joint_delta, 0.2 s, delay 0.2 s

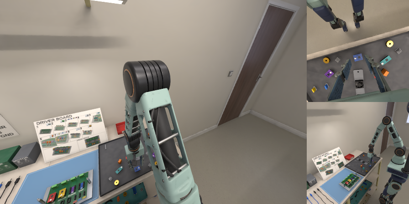R joints -2 27 4 133 -5 20 12, 371 34 64, 0 0 -100, 2 100 0, 52. Torso joints 441. Base. Camera 1 95 742, 78 -38 -51, -44 -90 0

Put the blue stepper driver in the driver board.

R487515490501496480513500 B500500500
